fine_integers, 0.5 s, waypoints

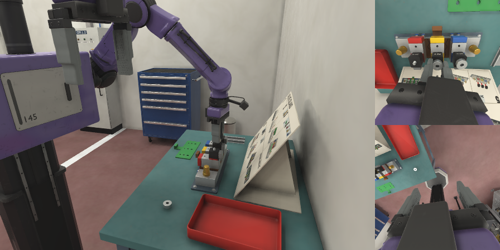R 479 -105 424, 0 0 -100, 0 -100 0, 94. L 508 360 129, 0 0 -100, 2 100 0, 24. Base. Camera 773 -366 468, -44 82 -35, 88 47 -2
47877,-10505,42417,31411,-20,-1,9400,50781,35985,12922,385,31413,-73,2439,0,0,0

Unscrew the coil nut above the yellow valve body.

47819,-10521,42439,31415,-21,17,9400,50707,36042,13006,100,31405,-11,3938,21,-1,-2
